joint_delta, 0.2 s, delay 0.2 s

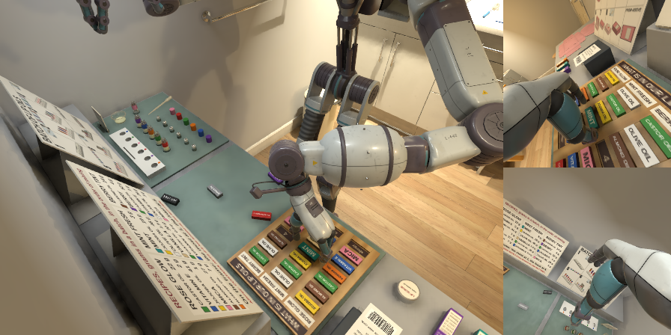R joints 90 32 -43 107 53 -113 50, 697 -121 547, 0 0 -100, 100 0 0, 119, tips 21 -13 152, 30 130 154, 6 130 155. L joints 59 50 -65 103 35 -112 131, 625 371 59, 0 0 -100, -4 -100 0, 43, tips 21 -15 153, 21 -103 155, 9 -54 91. Torso joints 545. Camera 1001 578 782, -47 -52 -71, -71 70 -4

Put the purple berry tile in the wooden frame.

R502500501501500498501500 L514550464610459576362501t500501500i500501500m500500501
